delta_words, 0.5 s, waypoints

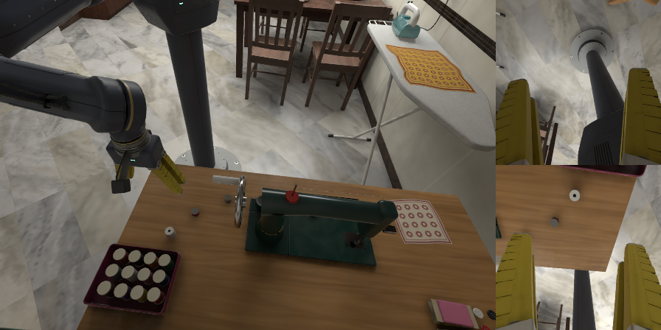R -212 484 319, 0 100 1, -99 0 10, 105. L -12 205 769, 0 100 0, -94 0 -35, 110. Camera 698, 4 78 63, 100 -5 0

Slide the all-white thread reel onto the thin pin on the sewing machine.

R right 11 down 140 near 34 tipaway 0 close 61 L right 0
